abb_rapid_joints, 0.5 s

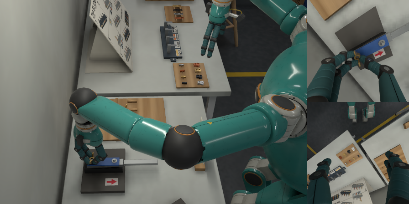R joints 126 50 -50 113 116 -111 10, 368 -53 242, 0 0 -100, 0 100 0, 126, tips 0 -75 146, 12 74 147, -12 74 147. L joints 124 92 -102 84 -73 81 -168, 536 462 71, -1 1 -100, -100 4 1, 4, tips 0 12 145, 12 -13 145, -12 -4 146. Torso joints 363. Camera 79 996 971, 32 -65 -69, -88 -47 3
T_ROB_R: MoveAbsJ [126.2,49.9,-50.3,113.4,116.1,-110.9,9.8], vmax, fine, tool0;
T_ROB_R: g_MoveTo 126.1;
T_ROB_R: Set_thumb [0.0,-74.9,145.6];
T_ROB_R: Set_index [11.5,73.6,146.7];
T_ROB_R: Set_middle [-11.5,73.6,146.7];
T_ROB_L: MoveAbsJ [123.9,92.2,-102.3,83.9,-73.2,80.6,-167.6], vmax, fine, tool0;
T_ROB_L: g_MoveTo 3.9;
T_ROB_L: Set_thumb [0.0,12.3,144.9];
T_ROB_L: Set_index [11.5,-13.3,145.4];
T_ROB_L: Set_middle [-11.5,-4.0,145.9];
Set_torso [363.0];

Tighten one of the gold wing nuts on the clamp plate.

T_ROB_R: MoveAbsJ [126.2,50.0,-50.3,113.5,116.1,-110.8,9.8], vmax, fine, tool0;
T_ROB_L: MoveAbsJ [123.9,92.2,-102.1,83.9,-72.9,80.2,-167.6], vmax, fine, tool0;
T_ROB_L: g_MoveTo 12.6;
T_ROB_L: Set_thumb [0.0,17.3,145.4];
T_ROB_L: Set_index [11.5,-17.7,145.8];
T_ROB_L: Set_middle [-11.5,-8.8,146.3];
